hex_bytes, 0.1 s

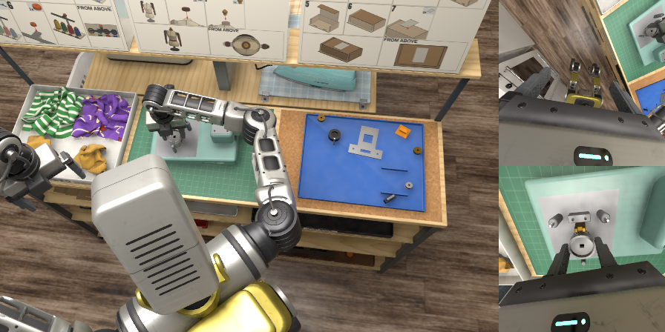R -313 1152 627, 0 100 0, 100 0 9, 47. L -469 814 321, 0 100 0, 80 0 60, 110. Base. Camera 1236, -6 91 41, 100 7 0

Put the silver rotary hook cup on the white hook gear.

8007FF8137FF8007E3A9E800800800800800800000800800800
